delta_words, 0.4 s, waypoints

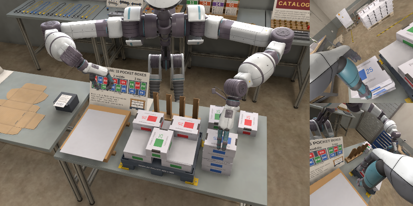R -335 948 1196, 0 100 -1, 100 0 10, 31, tips 21 32 153, 30 83 155, 6 84 154. L 285 1059 905, 0 100 0, 28 0 96, 119, tips 22 13 152, 30 -128 154, 6 -130 155. Base. Camera 2035, -3 67 74, 100 5 0

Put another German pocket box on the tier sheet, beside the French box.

R right 0 close 1t500500500i500501500m500500500 L left 1 down 34 away 2 ccw 2t500500500i500499500m500500500 B500500500
